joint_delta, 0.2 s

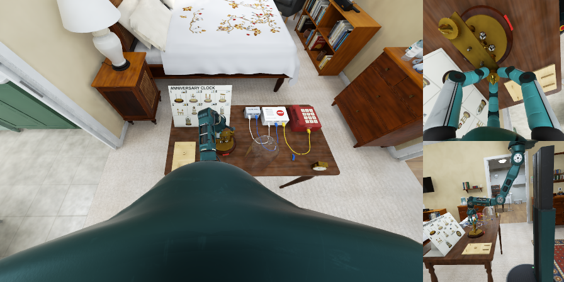R joints 0 22 78 -34 -79 -120, 542 -60 154, 0 0 -100, -51 86 0, 20, tips 0 -18 152, 15 9 152, -16 9 153. Torso joints 821. Base. Head -3 62. Camera 95 -3 917, 46 -2 -89, -5 -100 0

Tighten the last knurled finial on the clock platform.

R484568387438356759485t500509496i490494495m512493494 B500500500
